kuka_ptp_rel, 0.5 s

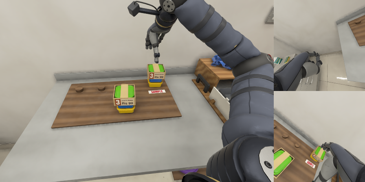R joints 97 68 -61 109 70 -105 56, 500 -383 282, 0 0 -100, 90 -43 -1, 96, tips 15 -21 118, 21 114 119, 4 115 120, -13 116 116, -28 110 98. L joints 74 64 -45 110 70 -94 37, 529 333 216, -3 0 -100, -100 -2 3, 0, tips 33 -78 95, 28 -110 122, 5 -40 64, -10 -37 59, -22 -38 55. Torso joints 601. Base. Head -34 40. Camera 120 -48 502, 63 -43 -64, -56 -83 0

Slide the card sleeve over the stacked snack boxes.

END
